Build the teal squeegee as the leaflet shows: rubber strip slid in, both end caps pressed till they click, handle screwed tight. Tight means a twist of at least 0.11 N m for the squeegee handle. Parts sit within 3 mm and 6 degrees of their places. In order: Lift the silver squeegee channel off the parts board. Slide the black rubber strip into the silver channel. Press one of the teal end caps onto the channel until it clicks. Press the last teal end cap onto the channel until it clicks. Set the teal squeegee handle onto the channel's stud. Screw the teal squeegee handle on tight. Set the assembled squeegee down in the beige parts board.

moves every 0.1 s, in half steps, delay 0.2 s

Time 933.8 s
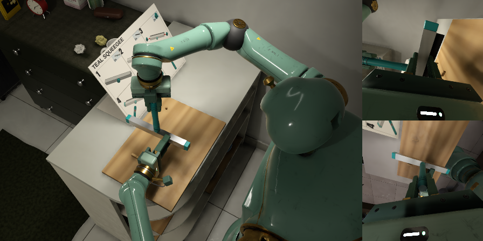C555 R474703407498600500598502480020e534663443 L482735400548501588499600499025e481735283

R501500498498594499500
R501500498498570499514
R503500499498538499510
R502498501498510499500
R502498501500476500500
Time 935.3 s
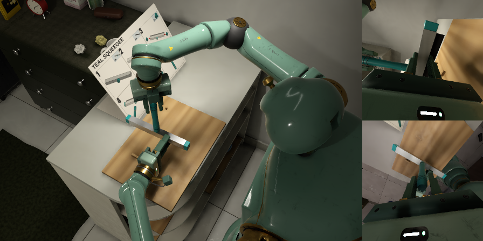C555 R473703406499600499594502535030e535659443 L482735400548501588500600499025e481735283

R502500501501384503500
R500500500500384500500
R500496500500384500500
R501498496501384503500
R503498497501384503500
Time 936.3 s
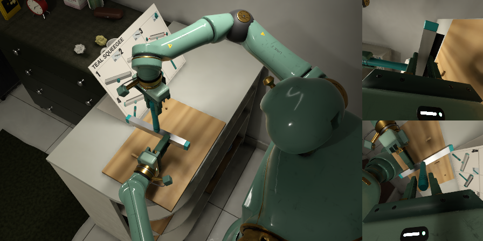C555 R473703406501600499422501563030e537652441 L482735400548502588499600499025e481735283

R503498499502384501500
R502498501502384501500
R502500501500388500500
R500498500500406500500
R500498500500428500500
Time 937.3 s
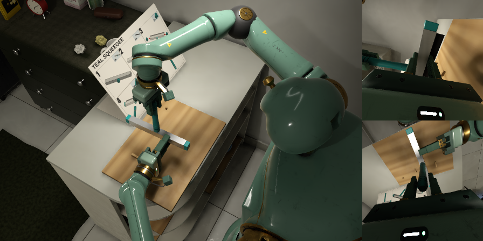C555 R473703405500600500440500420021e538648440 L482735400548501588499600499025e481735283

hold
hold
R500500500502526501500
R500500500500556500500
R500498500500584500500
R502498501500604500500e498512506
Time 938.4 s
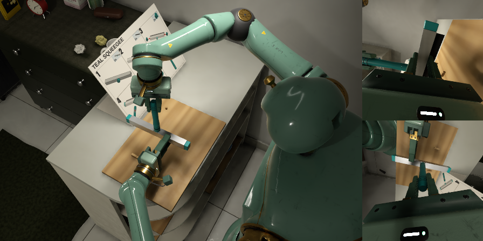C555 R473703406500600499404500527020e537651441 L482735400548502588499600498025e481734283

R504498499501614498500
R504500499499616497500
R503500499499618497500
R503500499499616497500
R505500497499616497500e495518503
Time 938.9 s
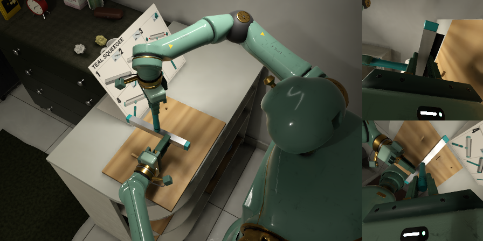C555 R473704406499600498466501594020e537653442 L483735400548502588499600498025e481734283

R505500497499614497500e496522505
R505500497499616497500 Le502502501
R503500499499616497500
R503498497499616497500
R506502495497614497500
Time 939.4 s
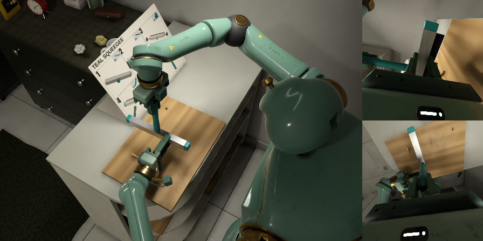C555 R473703407498600499573502568020e536657443 L482735400548502588499600499025e481734283

R503500497496616499500e493526502
R501500496496616499500e493528502
R501500496498614499500e494524500
R501500496499616497500
R501498498498614499500
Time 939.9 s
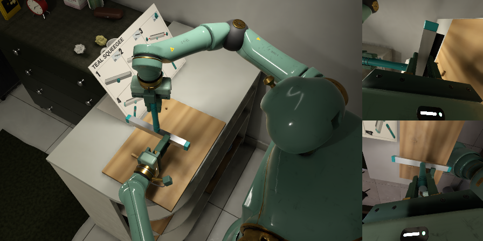C555 R474704406498600500598502481020e535662443 L482735400548501588499600499025e481735283

R503500499498596499500
R503500499498570499514
R501500496498540499510
hold
hold
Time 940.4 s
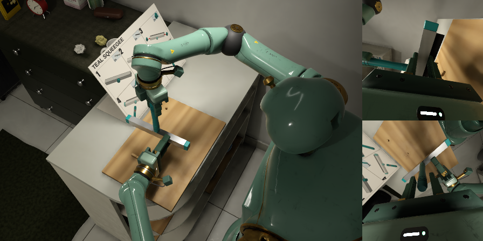C555 R474704406499600500551500414034e534667443 L482735400548501588500600499025e481735283

R502498501500496500500
R502498501500474500500
R502498501502448501500
R501498498501420503500
R501498498499398502500
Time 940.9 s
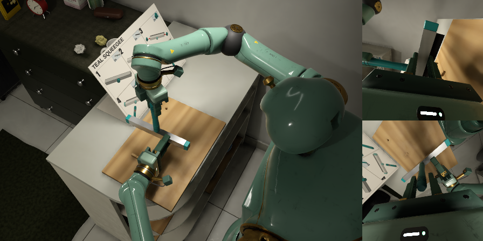C555 R474704406499600500560500420030e533667443 L482735400548502588499600499025e481735283

R500498500500388500500
R502500501502388501500
R502500501501388503500
R502498501499386502500
R502498501500386500500
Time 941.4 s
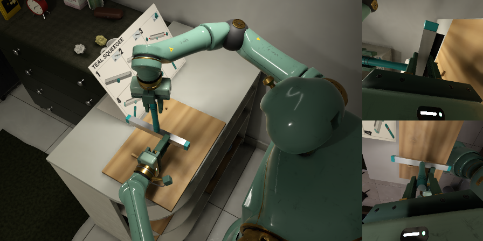C555 R473704406498600499599502510030e535661443 L482735400548501588499600499025e481735283

R500500500502388501500e503490499
R500498500501388503500
R500498500499388502500
R502496501500388500500
R503498499502386501500
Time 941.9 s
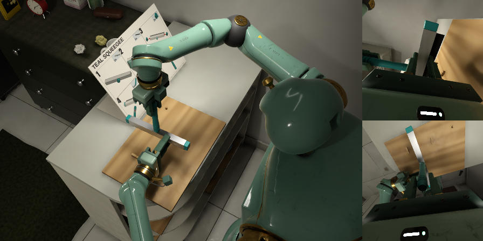C555 R473704407499600498551502586030e536658443 L482735400548502588500600499025e481735283

R501500498501388503500
R500500500499388502500
R502498501500388500500
R503496499502388501500
R501498496501388503500
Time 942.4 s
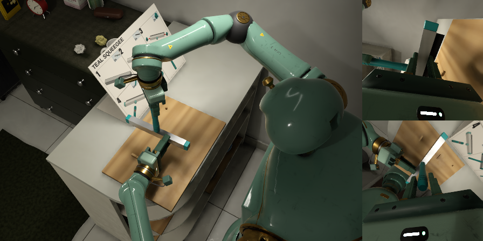C555 R473704406500600498453501588030e536654442 L482735400548502588499600499025e481735283

R501500498499386502500
R502498501500388500500
R503498499500388500500
R501498498502388501500
R500500500502386501500
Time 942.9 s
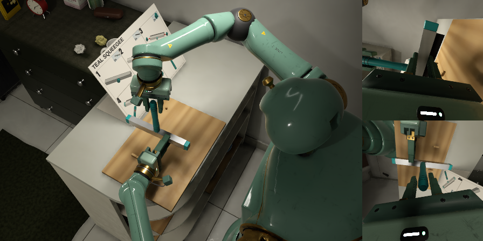C555 R473704406500600499400500506030e537650441 L482735400548502588499600499025e481735283

R500500500499388502500
R503500499500390500500
R503498499500408500500
R501498498500432500500
R500498500500462500500
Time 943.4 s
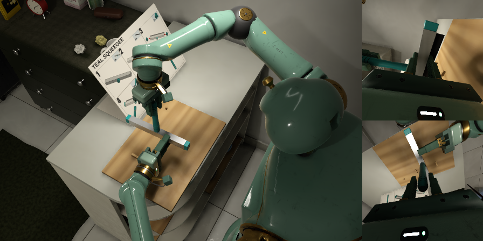C555 R473704405500600500448500415030e538648440 L482735400548502588499600499025e481735283

R502498501502486501486
R502498501
hold
hold
R500500500500500500494
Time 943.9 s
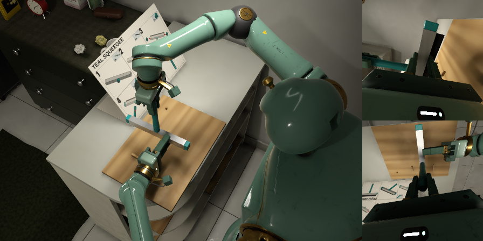C555 R473704405500600500464500407021e538648440 L482735400548501588499600499025e481735283

hold
hold
R503498499500528500500
R504498499500558500500
R503498499500588500500
R500500500498606499500
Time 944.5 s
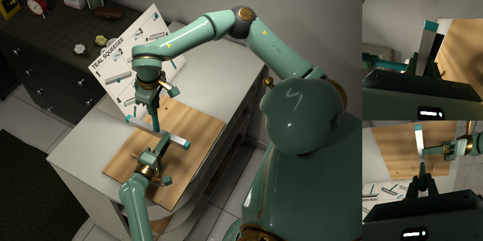C555 R473704405500600500451500413021e538648440 L482735400548501588499600499025e481735283

R500500500498618499500e496514505
R500500500498620499500e496514505
R503500499501620498500e495514503
R503500499499618497500
R503500499498620499500
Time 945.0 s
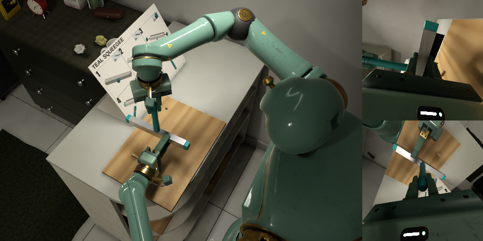C555 R473704406500600499400500493021e537651441 L482735400548502588499600498025e481734283

R502500501498620499500
R504500499498620499500
R503500499499620497500
R503500499499620497500
R503500499499620497500
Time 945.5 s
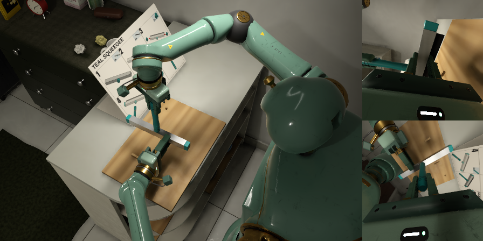C555 R473704406500600499439501579021e537653442 L482735400548502588499600498025e481734283

R503500499498620499500
R503500499498620499500
R503500499499618497500
R503500499499620497500
R503500499498620499500e493524502
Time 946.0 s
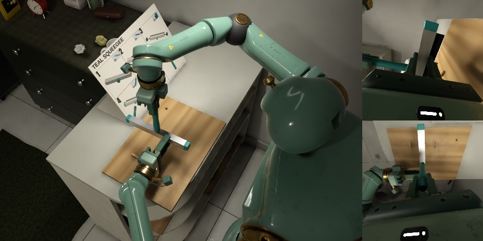C555 R473704407499600498542502591021e536656443 L482735400548502588499600498025e481734283

R503498499498620499500
R503498499498610499500
R503500499499600497500
R501500498499584497500
R501500498498572499500
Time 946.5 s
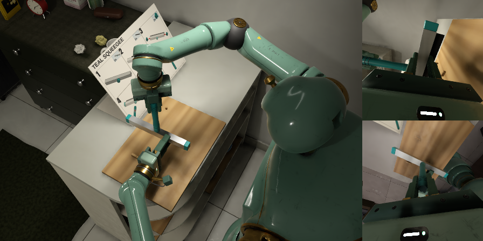C555 R474704407498600499600502499021e535662443 L482735400548502588499600499025e481734283

R501500496500564500500
R503500499500562500500
R503500499498562499500
R502500501498560499500
R500500500500546500500
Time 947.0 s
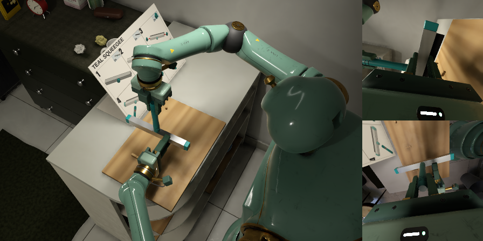C555 R474704406498600500580501440021e534665443 L482735400548501588499600499025e481734283

R501498498500478500500
hold
L503498499502500501500
hold
hold
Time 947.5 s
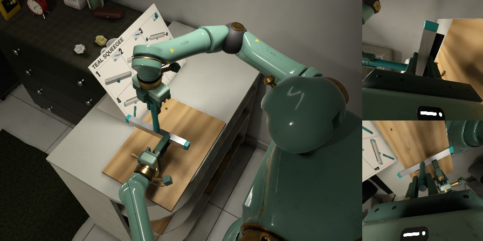C555 R474704406498600499575501434021e534665443 L482735400547502588499600499025e482734283

R502498501500498500525
hold
hold
hold
hold
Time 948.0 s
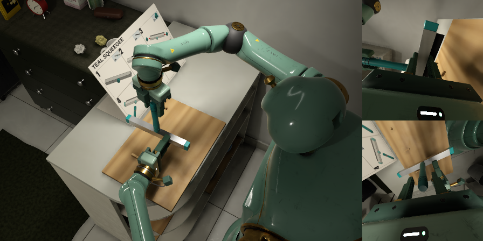C555 R474704406498600500575501434046e534665443 L482735400548501588499600499025e482735283

hold
R503484499500500500514
R503462499
R508430502
R514408509 L501498498499502502500
R522410524 L501502498495506503500
R528430538 L503508499489514507500
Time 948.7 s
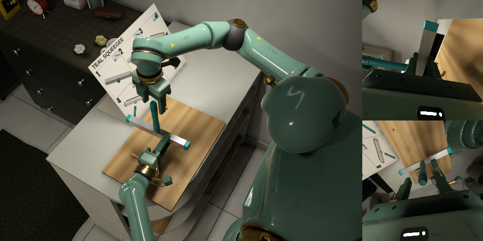C555 R474697406498600499575501434060e535660442 L482735400548501588499600499025e482735283

R533472556 L505516504479526514500
R536510568 L508524507469540524500
R538538575 L507530504462554536500
R539548571 L505530497458564548500
R535538557 L498534487461568559500
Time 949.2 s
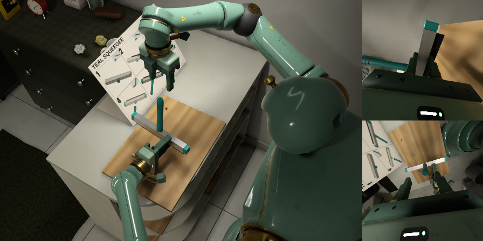C555 R481684418498600499575501434060e544651448 L483739400563519576488598486025e474726290

R527518542 L488538477466570563500
R516502524 L477544472475570568500
R507498511 L471546472482570570500
L469546478493570571500
L470544482501570570500
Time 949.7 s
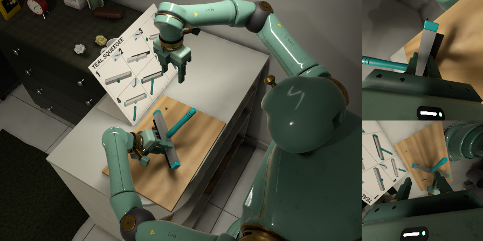C555 R489692432498600499576501435060e554657457 L481750396564576513425565485025e469701321

L474538490511568566500
L480532496515562559500
L487524500515548545500
L493516502514536529500
L497512501510522516500
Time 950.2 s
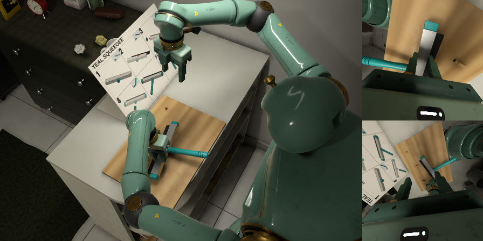C555 R489692432498600499575501434060e554657457 L474760393515599494407516534025e470700324

L500510500506510506500
L502508501
R503498499 L502506501500500500500
hold
L500502500
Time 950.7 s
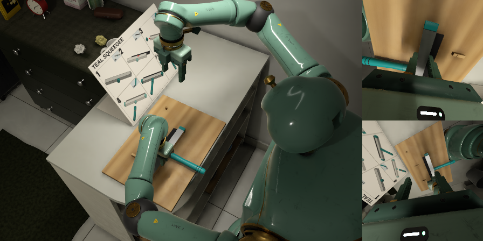C555 R489692432498600499575501434060e554657457 L473764393499600500414499551025e469703321

hold
L501502498497498501521
hold
hold
hold
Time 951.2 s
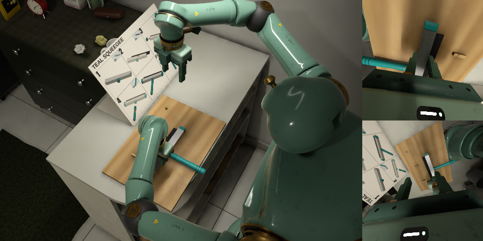C555 R489692432498600500575501434060e554656457 L473765393500600500414499551040e469703321

hold
hold
L500490500
L500478500
L501456498
L503436497
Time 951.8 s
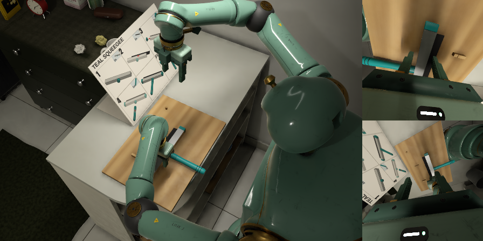C555 R489692432498600499575501434060e554656457 L473764393499600499414500550046e469703321

L503426499
L502426501
L502438501
L503454499
L501474498
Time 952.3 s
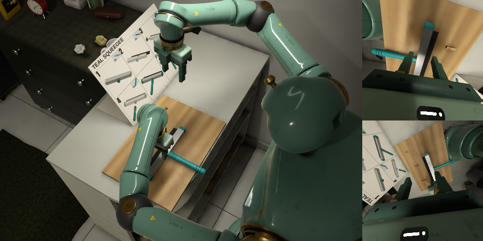C555 R489692432498600499575501434060e554656457 L473749393499600500414499550046e466693321

L499488497
L501496498
hold
hold
hold
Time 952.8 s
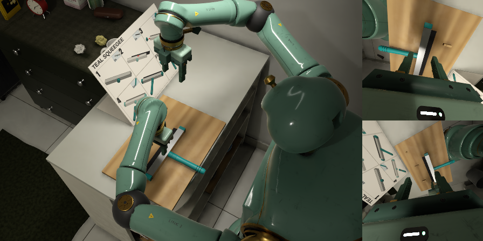C555 R489692432498600499575501434060e554656457 L473742393499600499414499550046e465689321

hold
hold
hold
hold
hold
